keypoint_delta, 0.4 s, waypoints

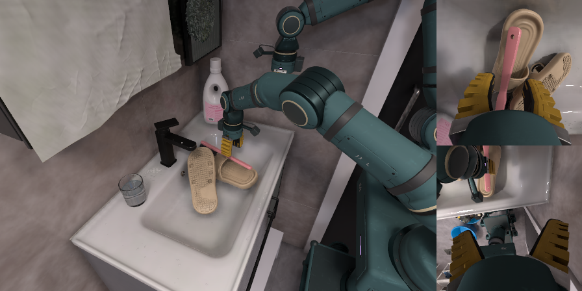R 191 335 716, 0 100 0, 42 0 91, 87. L 43 559 696, 0 100 -1, -61 0 -79, 47. Camera 613, -1 62 79, 100 2 0

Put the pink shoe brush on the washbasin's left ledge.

R500500500 L502504502496501498502500505
